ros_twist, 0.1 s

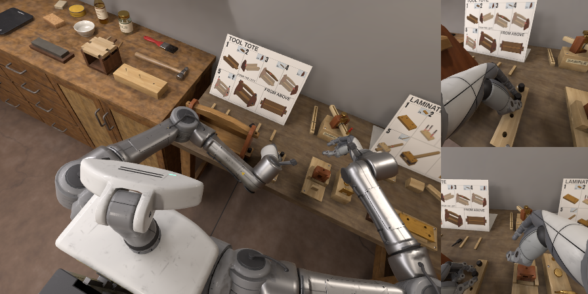R 660 -372 1059, 11 55 -83, 98 -19 0, 18, tips 15 27 134, 17 75 136, 6 47 80, -11 43 71. L 620 -231 909, 34 -45 -83, -80 -60 0, 4, tips 16 -36 134, 17 -65 136, 7 -47 78, -11 -44 69. Base. Camera -10 -150 1815, 52 16 -84, 43 -90 10

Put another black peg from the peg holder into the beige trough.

right_twist: {linear: {x: 0.000, y: 0.000, z: 0.000}, angular: {x: 0.00, y: 0.00, z: 0.00}}
right_gripper: {position: 0.017}
right_thumb: {thumb_x: 0.000, thumb_y: 0.000, thumb_z: 0.000}
right_index: {index_x: 0.000, index_y: 0.000, index_z: 0.000}
right_middle: {middle_x: 0.000, middle_y: 0.000, middle_z: 0.000}
right_ring: {ring_x: 0.000, ring_y: 0.000, ring_z: 0.000}
left_twist: {linear: {x: 0.003, y: -0.002, z: 0.054}, angular: {x: 0.00, y: 0.00, z: 0.00}}
left_gripper: {position: 0.000}
left_thumb: {thumb_x: 0.002, thumb_y: -0.022, thumb_z: -0.004}
left_index: {index_x: -0.001, index_y: 0.033, index_z: -0.005}
left_middle: {middle_x: 0.000, middle_y: 0.000, middle_z: 0.000}
left_ring: {ring_x: 0.000, ring_y: -0.002, ring_z: -0.012}
cmd_vel: {linear: {x: 0.000, y: 0.000}, angular: {z: 0.00}}
